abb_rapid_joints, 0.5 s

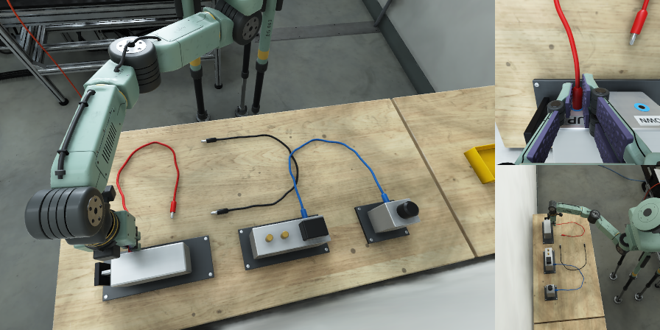R joints 56 100 -82 49 93 -102 -6, 801 -347 71, 1 0 -100, 0 100 0, 12. Torso joints 569. Camera 927 -152 675, -40 15 -90, 20 98 7
MoveAbsJ [56.1,100.4,-82.3,48.9,92.8,-101.8,-6.0], vmax, fine, tool0;
g_MoveTo 11.8;
Set_torso [569.0];

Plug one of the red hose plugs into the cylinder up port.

MoveAbsJ [55.5,100.4,-82.4,48.1,92.7,-102.3,-6.3], vmax, fine, tool0;
g_MoveTo 35.0;
